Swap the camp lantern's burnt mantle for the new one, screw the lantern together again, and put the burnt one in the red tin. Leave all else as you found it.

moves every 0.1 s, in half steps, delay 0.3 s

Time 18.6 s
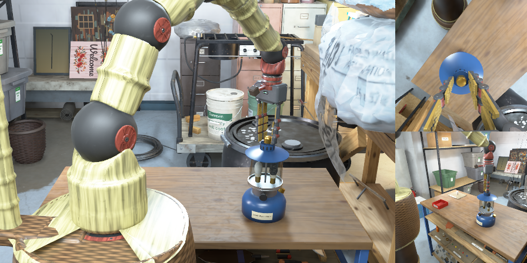C520 R558629587501600500440500580039e504505517

R498498498500608500500
R498496498500608500500
R496496498500608500500
R496496498500608498500
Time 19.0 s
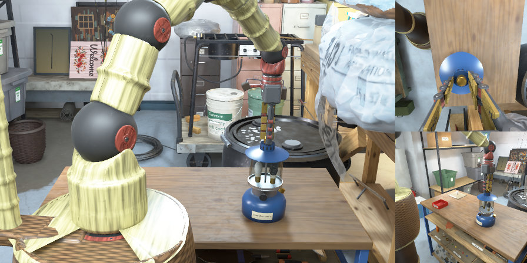C520 R558629589501600499514501599039e504505517

R496498498500608498500
R498496498500608500500
R500496498500600500500
R500496496500586500500
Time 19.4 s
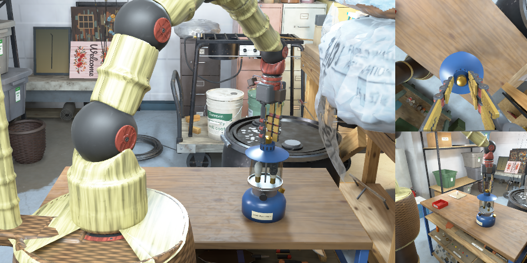C520 R558629590500600498579501561039e504505517

R498498496500558500500
R496496496500528500500
hold
hold
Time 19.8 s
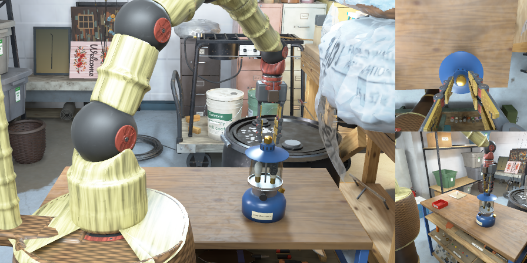C520 R559629591499600498600501494039e505505517

R498496498502498498477
hold
R498496498500500500500
hold
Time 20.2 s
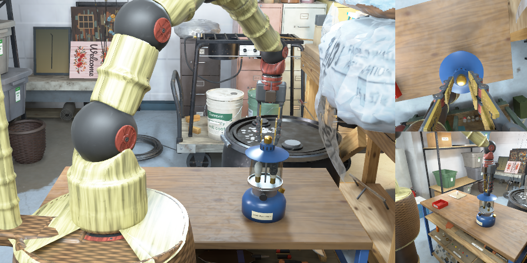C520 R559629591499600498598501481039e505505517

hold
hold
hold
hold
